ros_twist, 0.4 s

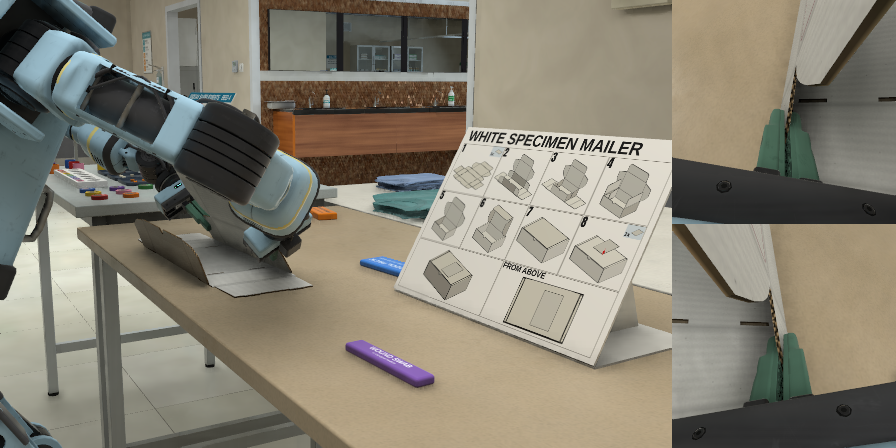R 460 -166 42, 35 75 -56, 88 -5 48, 2. L 478 158 45, 28 -77 -57, -87 5 -49, 2. Base. Camera -199 -1355 331, 54 82 -17, 83 -55 0

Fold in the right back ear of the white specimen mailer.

right_twist: {linear: {x: 0.020, y: -0.002, z: 0.008}, angular: {x: 0.02, y: 0.49, z: 0.01}}
right_gripper: {position: 0.000}
left_twist: {linear: {x: 0.022, y: -0.002, z: 0.009}, angular: {x: 0.03, y: 0.51, z: -0.01}}
left_gripper: {position: 0.000}
cmd_vel: {linear: {x: 0.000, y: 0.000}, angular: {z: 0.000}}
